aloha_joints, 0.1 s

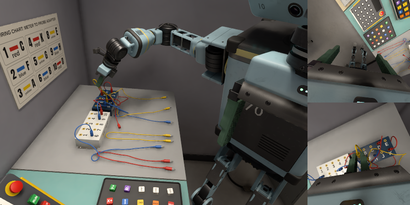R joints 86 101 -77 108 65 -71 66, 368 -650 170, 29 -38 -88, -78 -62 1, 11. L joints 126 21 -76 76 -75 114 -119, 486 115 416, 0 -1 -100, 0 -100 1, 110. Torso joints 487. Base. Camera 696 134 587, -56 -63 -53, -77 63 7
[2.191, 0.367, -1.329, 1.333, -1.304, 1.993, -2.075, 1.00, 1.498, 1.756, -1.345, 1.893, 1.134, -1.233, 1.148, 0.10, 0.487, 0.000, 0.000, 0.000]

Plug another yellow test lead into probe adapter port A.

[2.191, 0.367, -1.328, 1.334, -1.304, 1.993, -2.074, 1.00, 1.447, 1.709, -1.401, 1.902, 0.897, -1.124, 1.321, 0.00, 0.487, 0.000, 0.000, 0.000]
